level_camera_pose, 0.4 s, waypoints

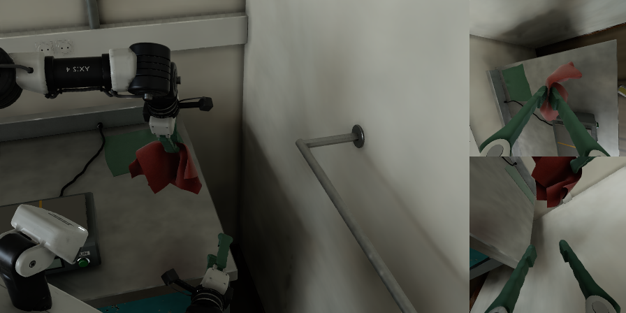R -21 898 853, 12 14 98, 37 -92 9, 52. L -138 738 1045, 4 92 40, -9 40 -91, 3. Camera 1878, 1 59 80, 100 -2 0
R495724463512514598537408509052 L466684511504592540491540409003

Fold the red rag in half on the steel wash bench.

R494716463514482597509402481054 L470681504511591539476540412005
